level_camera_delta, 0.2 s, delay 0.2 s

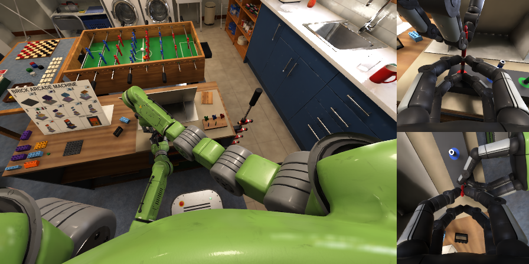R -261 657 392, 0 100 0, -11 0 -99, 1, tips 18 -9 146, 18 9 146, -18 7 146, -18 -5 146. L -240 714 378, -30 34 89, 95 0 31, 4, tips 18 10 146, 18 -10 146, -18 -7 146, -18 5 146. Base. Camera 1544, 0 87 49, 100 0 0

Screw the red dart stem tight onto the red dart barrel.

R509501513500615499499t500507497i500488495m500489495r500510495 L500500500500500500496t500495498i500507497m500506497r500494497 B500500500
